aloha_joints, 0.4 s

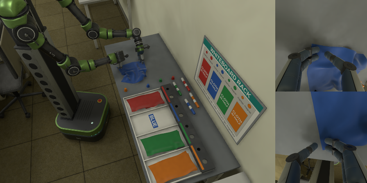R joints -35 17 70 54 -81 92, 422 165 15, -11 21 -97, 43 -87 -24, 18, tips 0 -18 146, 12 18 146, -12 17 147. L joints 15 18 68 54 -78 93, 607 234 12, 11 -22 -97, 43 -87 24, 13, tips 0 17 145, 12 -12 145, -12 -13 145. Torso joints 648. Base. Camera 847 -1029 1227, -14 60 -78, 99 16 -6
[0.256, 0.306, 1.184, 0.945, -1.361, 1.620, 0.10, 0.000, 0.017, 0.145, 0.012, -0.012, 0.145, -0.012, -0.013, 0.145, -0.615, 0.289, 1.217, 0.936, -1.409, 1.608, 0.14, 0.000, -0.018, 0.146, 0.012, 0.018, 0.146, -0.012, 0.017, 0.147, 0.648, 0.000, 0.000, 0.000]

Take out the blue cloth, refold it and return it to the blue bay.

[0.346, 0.295, 1.200, 0.940, -1.440, 1.577, 0.16, 0.000, 0.017, 0.146, 0.012, -0.020, 0.147, -0.012, -0.020, 0.147, -0.706, 0.312, 1.169, 0.943, -1.325, 1.644, 0.13, 0.000, -0.018, 0.145, 0.012, 0.015, 0.147, -0.012, 0.016, 0.147, 0.648, 0.000, 0.000, 0.000]
